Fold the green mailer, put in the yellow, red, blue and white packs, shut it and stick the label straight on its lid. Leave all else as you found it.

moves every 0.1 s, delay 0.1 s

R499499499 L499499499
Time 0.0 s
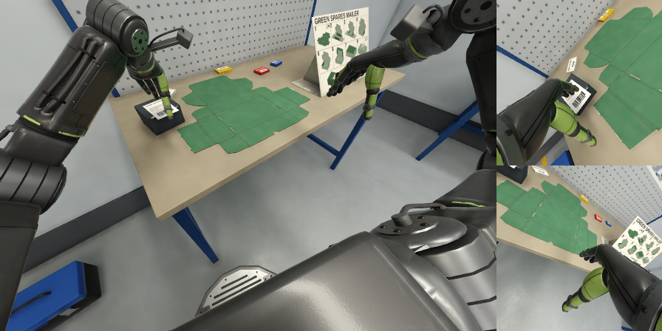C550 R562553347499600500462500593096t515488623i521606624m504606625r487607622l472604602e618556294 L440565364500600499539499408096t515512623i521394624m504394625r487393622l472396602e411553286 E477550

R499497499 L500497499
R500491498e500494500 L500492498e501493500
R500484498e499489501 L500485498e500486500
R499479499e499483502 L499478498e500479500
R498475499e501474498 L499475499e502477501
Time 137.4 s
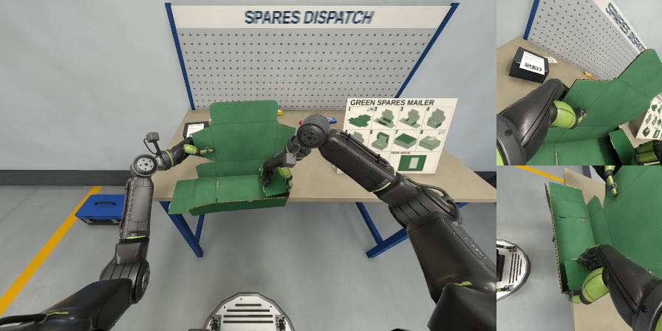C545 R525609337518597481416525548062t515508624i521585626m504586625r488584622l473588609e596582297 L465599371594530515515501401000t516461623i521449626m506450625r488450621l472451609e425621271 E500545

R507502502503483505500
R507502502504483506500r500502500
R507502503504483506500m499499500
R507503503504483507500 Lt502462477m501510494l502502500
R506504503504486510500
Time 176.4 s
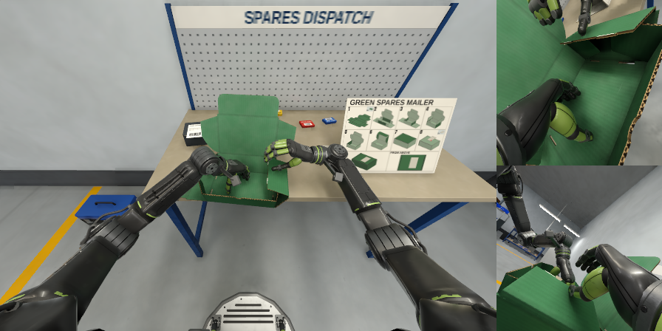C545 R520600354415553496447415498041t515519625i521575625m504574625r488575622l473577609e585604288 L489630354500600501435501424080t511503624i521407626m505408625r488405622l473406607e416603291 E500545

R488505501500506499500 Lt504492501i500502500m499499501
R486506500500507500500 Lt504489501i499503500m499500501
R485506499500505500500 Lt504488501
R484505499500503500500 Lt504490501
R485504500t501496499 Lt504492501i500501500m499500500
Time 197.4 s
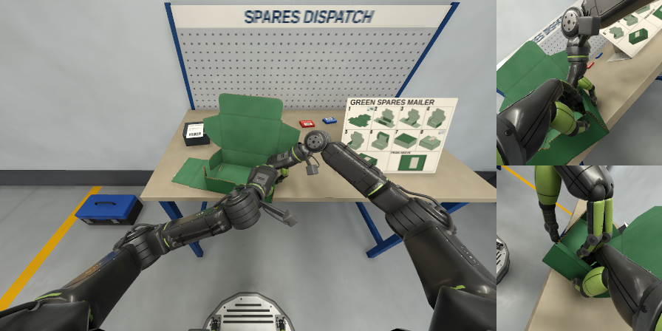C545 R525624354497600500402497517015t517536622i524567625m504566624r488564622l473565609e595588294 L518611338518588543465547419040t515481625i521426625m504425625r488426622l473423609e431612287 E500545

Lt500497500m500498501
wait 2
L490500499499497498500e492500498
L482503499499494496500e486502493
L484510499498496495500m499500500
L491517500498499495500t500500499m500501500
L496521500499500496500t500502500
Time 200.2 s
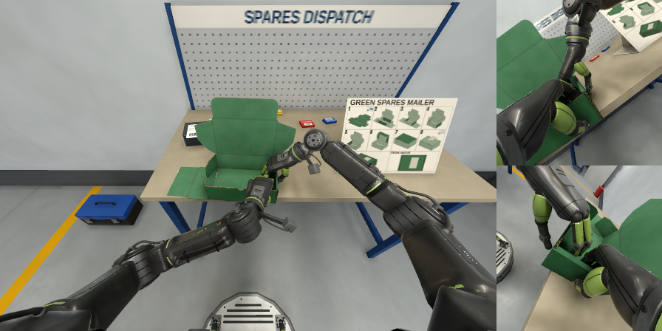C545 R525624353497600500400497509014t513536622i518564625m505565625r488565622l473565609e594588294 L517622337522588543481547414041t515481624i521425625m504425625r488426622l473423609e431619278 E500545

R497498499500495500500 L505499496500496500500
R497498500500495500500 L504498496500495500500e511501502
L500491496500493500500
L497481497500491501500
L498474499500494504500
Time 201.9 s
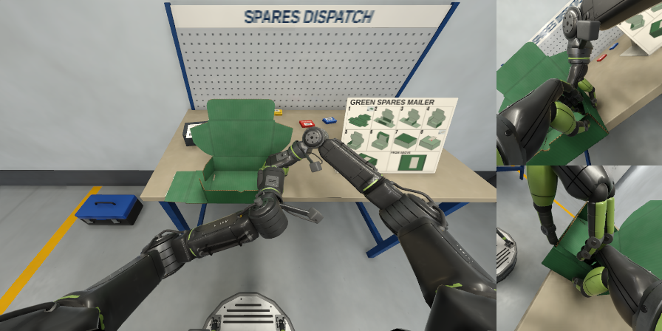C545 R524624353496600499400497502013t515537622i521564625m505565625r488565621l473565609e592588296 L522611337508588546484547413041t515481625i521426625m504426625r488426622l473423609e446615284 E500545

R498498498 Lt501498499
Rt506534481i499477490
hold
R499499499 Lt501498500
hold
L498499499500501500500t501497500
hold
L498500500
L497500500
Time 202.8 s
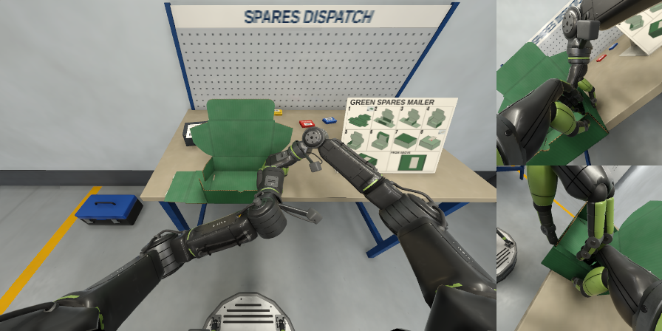C545 R524624353496600499400496502013t516537622i522564625m505565625r488564621l473565609e592588296 L521611337508588546484547413040t515481624i521426625m504426625r488426622l473423609e445615284 E500545

Lt500497500
L497500499500501500500
L497502499
L498504500
L498505500t499498500e496499500
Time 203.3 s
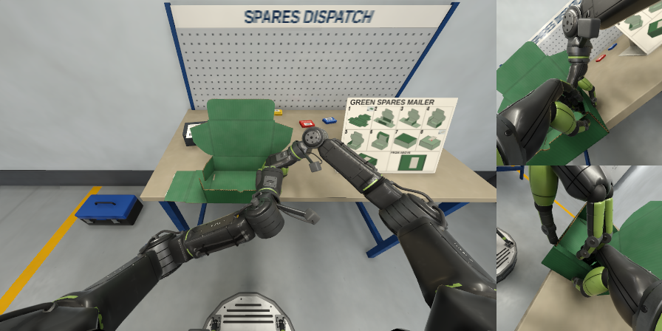C545 R524624353497600499400497502013t516537622i522564625m505565625r488564621l473565609e592588296 L521612337509588546483547413039t516480624i521426625m504426625r488426622l473423609e444616284 E500545

L498505500e495499500
L498504500t498498500
L497505500
L497507500i499500500
L497508500
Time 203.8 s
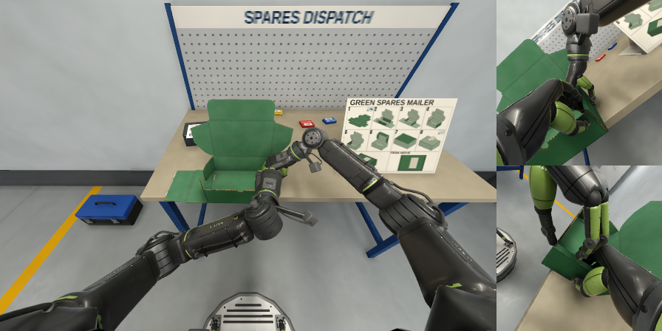C545 R524624354497600500400497502013t516537622i522564625m505565625r488564621l473565609e592588296 L520613337510588546483547414040t516480624i522425625m504426625r488426622l473423609e443616284 E500545

hold
L497507501499499501500t498499500
Li499503501
Lt498500500
Lt499500500
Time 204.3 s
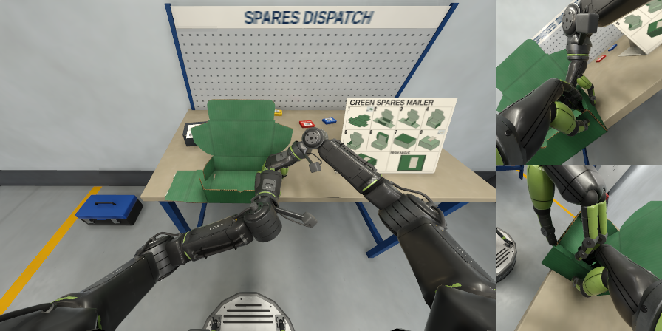C545 R524624354497600500400497502013t516537622i522564625m505565625r488564621l473565609e591588296 L520613337510587548483549414040t514480624i521424626m504426625r488426622l473423609e442616284 E500545

Li500504500
Rt503518493i498488496m500496499r500497499
Rt499500500i500499500m500499500r500499500
Rt500498500i500502500m500502500r500502500l500502500 L497508501498500501500t499500500
Rt500498500i501502500m500503500r500503500l500503500 L497509501i499504499
Li499505499
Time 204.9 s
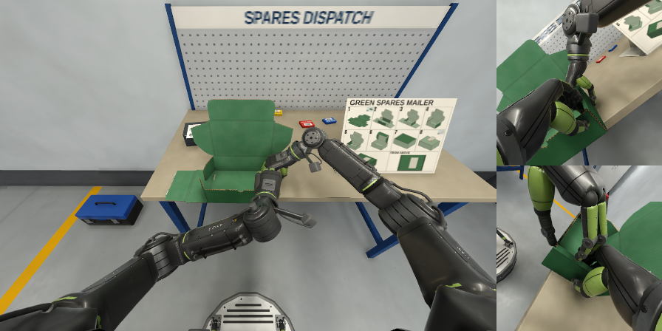C545 R524624354496600500400496502020t515533623i522567625m505568625r488567621l473567609e592588297 L520614337511587548483549415041t515480625i521424626m504426625r488426622l473423609e442617284 E500545

L497509501497500502500
Rt501501499
Li499507500
Lt500500499
Rt499494502i499499500m499499500r500498500 L497509501i499508500
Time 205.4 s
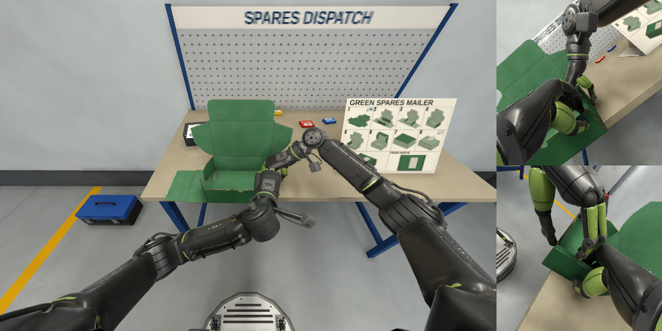C545 R524624354496600499400496502020t516534622i522568625m505569626r488568621l473568609e592588297 L520614338511587548482549415041t514481624i521424626m504426625r488426622l473423609e441616284 E500545

Rt500501500i499495499m499497499r500495500l499497500 Li500508499
Rt501510498i498491498m499495499
Rt500497501i499498500m500498500r499500500l500501500 Lt501500501i500508499
Rt499493502 L497509501i499509499
Rt499491502r500503500
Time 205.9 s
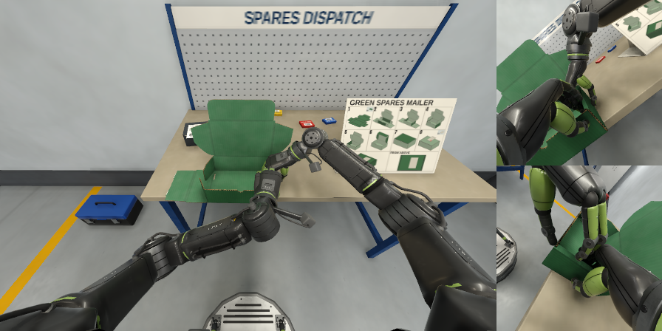C545 R524624354497600499400497502021t515531624i521566625m504567625r487566622l473568609e592588297 L520614338511587548482549415042t515482624i521424625m504426625r488426622l473423609e441616284 E500545

Rt500495501r500501500 Lt500499500i499509499
Rt500499500
Lt500498500i499510499
L498506501
L498503500
Rm500499499 L498500500
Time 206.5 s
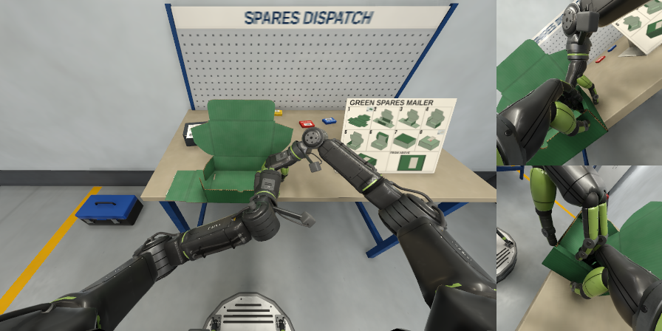C545 R524624354496600499400496502025t515527624i521567626m504567626r487567622l473569609e592588297 L520613338511587547482549414041t515482625i521425626m504426625r488426622l473423609e441616284 E500545

L499497500
L499494499
Ri501498499 L499493498t499496499i500506499
Rm500499500 L499494498i501499500
L500496499i501494501
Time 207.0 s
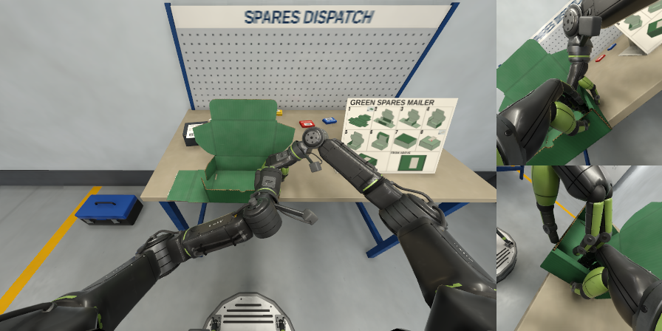C545 R524624353496600499400497502025t515526624i521566625m504567625r487567622l473569609e592588296 L520611337509588546482547413035t515480624i520434624m504426625r488426622l473423609e443615284 E500545

Rt500501500 Li501492501
Lt500499500
Rt501504499i499499500r500496500l500496500 L498498499i500499500m500502500r500502500l500502500
Rt502517495i499494498m500496499r500495500l500495500 L488489499501502501500t501494499i500505499r500507500l500507500
R500499499t503528490i499487496m500493498 L474478499501505502500t501492499e476491509
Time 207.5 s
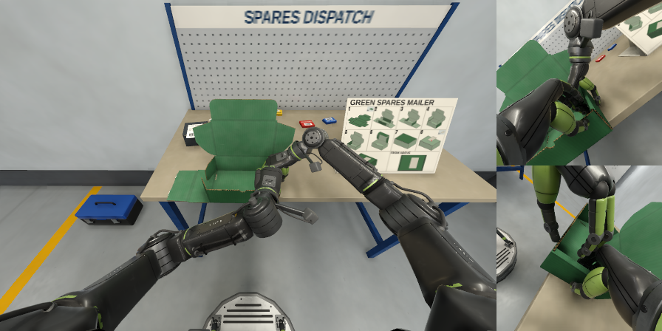C545 R524624353496600499400496502022t515529624i521565625m504566625r487565622l473566609e592588296 L518609337509588546481547414037t515479624i521428625m504427625r488428622l473426609e442615285 E500545

R501499499t503530488i499484495m500492497 L466480505501510504500i500505499l500505500e461487510
Rt502517494m500495498 L464489511501514506500t500503501i500498501r500497500l500497500e452486506
R500498499t501508498i500491498r500497500l500498500 L471495511501515506500t499505501e454485502
Rt500501500i500495499m500498500 L480498507501516506500
Rt499497501i500497499m500499500 L486499505501517507500
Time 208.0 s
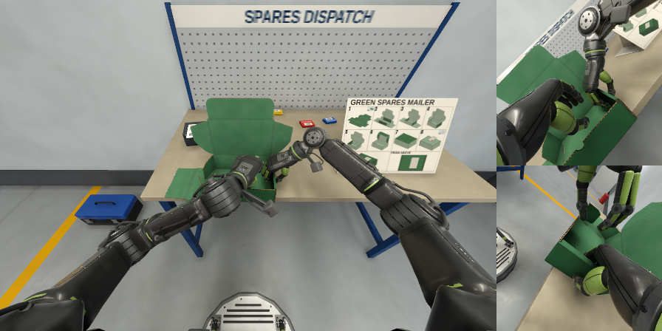C545 R525624353497600499400497502005t516541621i521561624m504561624r487561622l473562609e593588295 L503603342512589545456545423034t515478624i521429626m504428625r488428622l473426609e420607288 E500545

Rt499495502i500499500m500500501 L487500505501516507500
Rm500499500l500498500 L486500506502516507500
Rt499497501m500500501 L486500506502517507500
Ri500499500 L486500506501517506500
Rt500499500l500499500 L486500505501516506500
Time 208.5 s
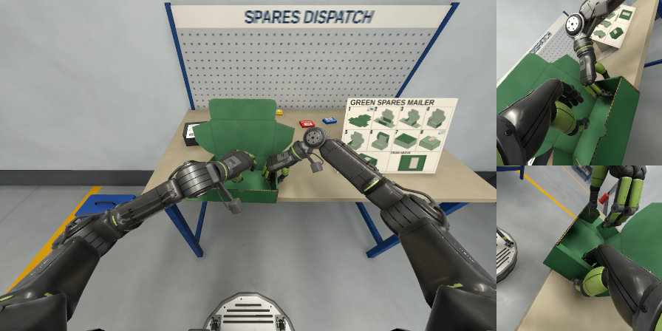C545 R525624353497600499400497502012t514534624i521561625m504561625r487560622l473560609e593588295 L497604345513589544430540440035t515478624i521429626m504428625r488428622l473426609e407599288 E500545

Ri500500501 L486500505501516507500
L486500505501516507500
L486500506501516507500
Rt500501500i500500499 L486500506501516507500
Rm500501500 L483500508501516507500
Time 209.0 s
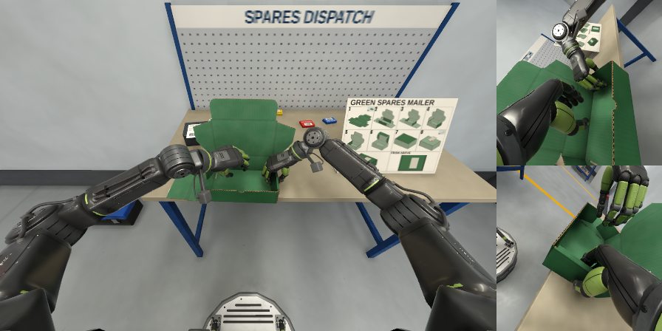C545 R525624353497600499400497502015t515532624i521562626m504562625r487560622l473560609e593588295 L488604349515590541410529468035t515478624i521429626m504428625r488428622l473426609e394584288 E500545

L479500511501516507500
L477500513501517506500
Rt500501500 L476500513501517507500
L476500513502517507500
L476500514502517507500
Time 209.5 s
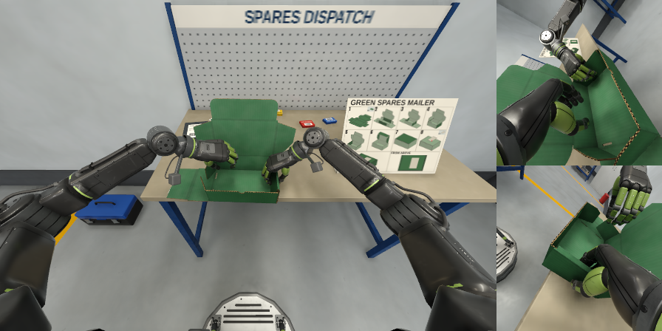C545 R525624353497600499400497502017t515531624i521563625m504563625r487561622l473560609e593588295 L477605355515591538402518495035t515478624i521429626m504428625r488428622l473426609e392578288 E500545

L476501514501516507500
L476500514501516507500
L476500513501517507500
L477500513502516507500
L484506508502510505500
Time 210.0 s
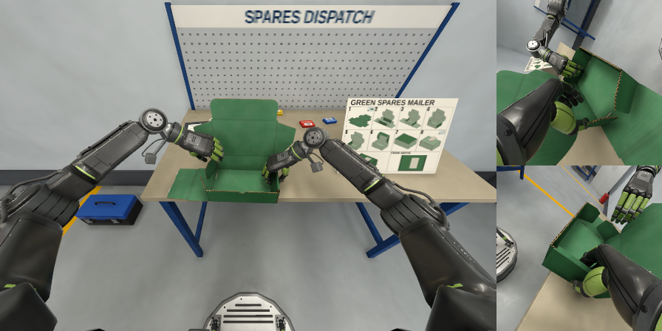C545 R525624353497600499400497502017t515531625i521563625m504563625r487561622l473560609e593588295 L462606364516592535405505529035t515478624i521429626m504428625r488428622l473426609e396574294 E500545

L494513502
L499518499500501501500
L501518499
L501518499
L501517499
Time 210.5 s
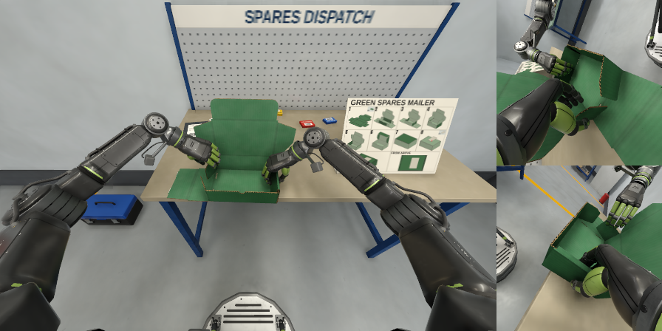C545 R525624353497600499400497502017t515531625i521563625m504563625r487561622l473560609e593588295 L461615365515592535406503533035t515478624i521429626m504428625r488428622l473426609e398578294 E500545

L500511499e501502500
L500504499
hold
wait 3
R501499499 L502498499
hold
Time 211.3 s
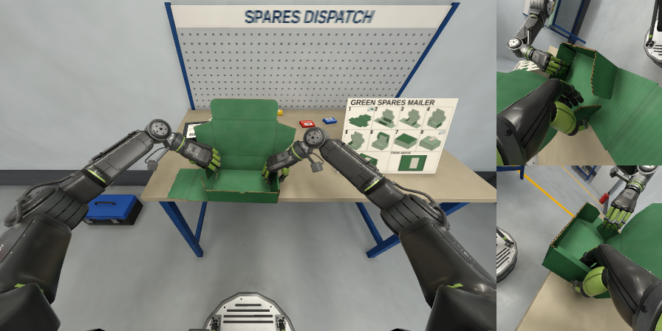C545 R525624353497600499400497502017t515531625i521563625m504563625r487561622l473560609e593588295 L461618365515592535406503533035t515478624i521429626m504428625r488428622l473426609e398578293 E500545

hold
hold
Lt500494500i500506500m500505500r500506500l500505500
L500499499499501500500
Li500506500m500505500r500506500l500505500
L500498500499501500500t500496500i500506500m500505500r500506500l500505500
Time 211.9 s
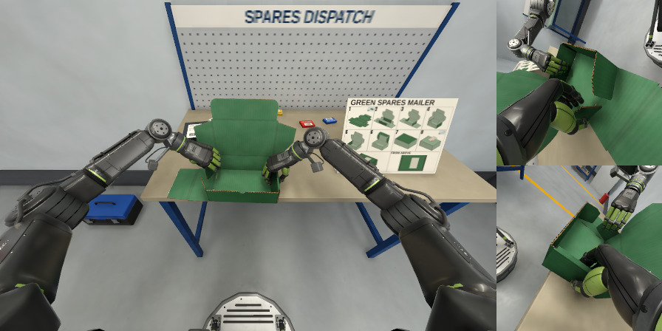C545 R525624353497600499400497502017t515531625i521563625m504563625r487561622l473560609e593588295 L461618365515593534406503534027t515474624i521433626m504431625r488432622l473429609e398578294 E500545

Lt500496500i500506500m500505500r500506500l500505500
L500498499499501500500t500496500i500506500m500505500r500506500l500505500
Lt500496500i500507500m500505500r500506500l500505500
Lt500496500i500506500m500505500r500506500l500505500
L500499500t500496500i500507500m500505500r500506499l500505500
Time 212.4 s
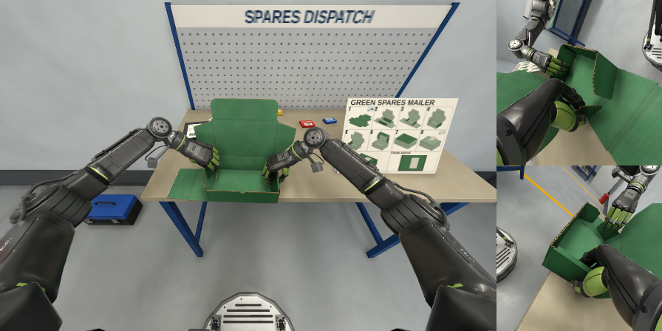C545 R525624353497600499400497502017t515531625i521563625m504563625r487561622l473560609e593588295 L461618365516593533406504535013t515468624i521441626m504438625r488441622l473437609e399578295 E500545

L500499499t500496500i500506499m500505500r500506499l500505500
L500500498502501500500t500495500m500505500l500505500
L500501496504501500500t500495500m500505500l500505500
L500501495505500500500t500499500m500501500r500504500l500506500
L500501496505500500500t502483493i499510496m500503497r500502499l500506500
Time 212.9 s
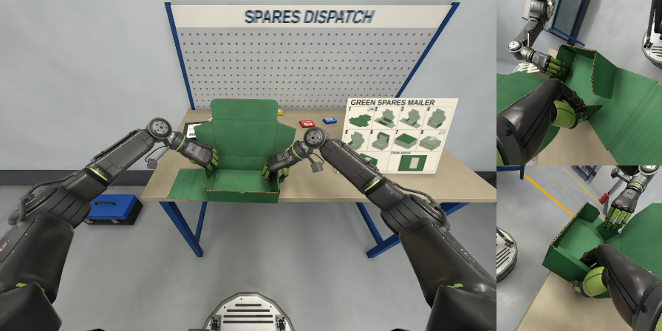C545 R525624353497600499400497502017t515531625i521563625m504563625r487561622l473560609e593588295 L461618365516592536407502536001t515463625i521448626m504447626r488448622l472445609e397579293 E500545

L500502496505500500500t504467483i498519491m500507495r501505498
L500503496504500500500t507457473i497525487m501511494r501507497
L500503496504500499500t506460475i497525486m501509495r501507497
L500503496505500499500t507460475i498527485m501510495l500501500
Rr500499500 Li497527485r502507497
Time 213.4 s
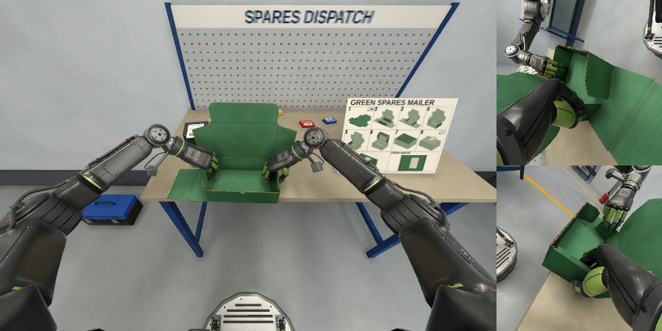C545 R525624353497600499400497502017t515531625i521563625m504563625r487561622l473560609e593588295 L461620363517588544407500536000t515460623i521448626m505448624r487449622l472450609e394581289 E500545

hold
Lm499510495
hold
Rt500506499i500497500m500498500
R501499499t502520493i499490497m500495498r501497499
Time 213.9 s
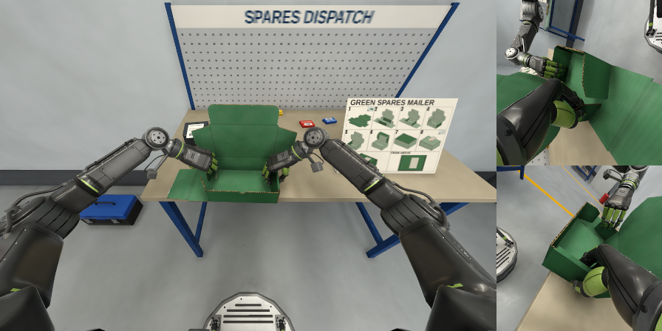C545 R525624353497600499400497502017t515531625i521563625m504563625r487561622l473560609e593588295 L461620363517587546407499536000t515460623i521449626m504448624r488449622l472451609e394581289 E500545

R502499499t504534484i499482493m501490496r501495498
R502499499t506541476i499477489m501488494r501493497
Rt505534480r501494498
R501499499i500478490m500489495l499499500
Rt506533481
